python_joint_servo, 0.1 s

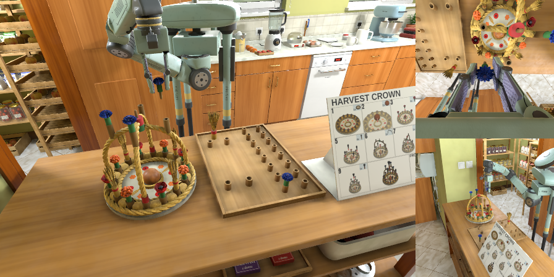R joints 58 119 -62 89 -58 115 26, 659 -35 310, 0 0 -100, 34 -94 0, 31. Torso joints 619. Base. Camera 1268 187 522, -83 -12 -54, -12 99 -4
arm.servo_j([1.007, 2.079, -1.079, 1.549, -1.013, 2.010, 0.453])
arm.gripper.move(0.031)
torso.move(0.619)
base.move(0.000, 0.000, 0.000)

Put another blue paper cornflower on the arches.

arm.servo_j([1.053, 2.082, -1.106, 1.498, -1.040, 2.017, 0.344])
arm.gripper.move(0.027)
torso.move(0.618)
